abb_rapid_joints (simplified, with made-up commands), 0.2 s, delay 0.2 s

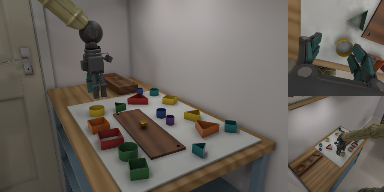R joints 158 -4 -27 118 19 -45 -6, 594 -419 92, 1 0 -100, -53 -85 -1, 76. Torso joints 455. Base. Camera -42 -1012 358, 82 48 -32, 50 -87 -2
MoveAbsJ [158.3,-3.7,-27.3,117.7,18.8,-45.5,-5.9], v10, fine, tool0;
g_MoveTo 76.1;
Set_torso [454.8];
Set_base [0.0,0.0,0.0];

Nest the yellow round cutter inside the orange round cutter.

MoveAbsJ [158.8,-2.2,-28.9,121.1,17.7,-42.1,-7.6], v80, fine, tool0;
Set_base [-0.1,0.0,0.0];
